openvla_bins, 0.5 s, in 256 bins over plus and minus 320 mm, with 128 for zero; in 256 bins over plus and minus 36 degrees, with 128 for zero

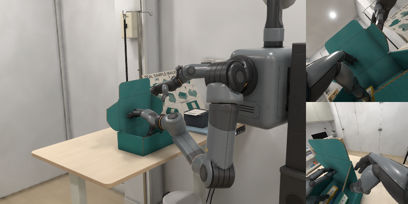R 9 -2 1616, -34 82 -45, -86 -8 51, 42, tips 16 17 124, 26 75 124, 6 75 125, -15 76 121. L -52 107 1500, -51 57 65, 51 80 -30, 96, tips 18 12 122, 29 -105 124, 6 -106 125, -18 -107 121. Base. Camera 1392, -3 -98 -21

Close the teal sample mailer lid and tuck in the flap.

118 132 118 110 157 146 122 128 128 128 128 128 128 128 128 128 128 128 128 128 128 128 128 128 128 255 127 128 128 128 128 128 128 128 128 128 128 128 128 128 128
